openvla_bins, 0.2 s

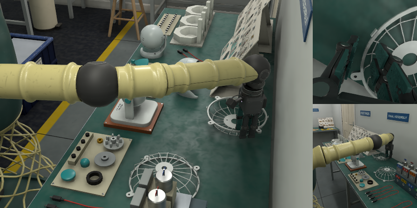R 297 84 1279, 1 82 58, -10 -57 81, 32. Base. Camera 844, -1 -82 -57

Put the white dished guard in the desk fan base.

128 128 128 128 128 128 0 128 128 128
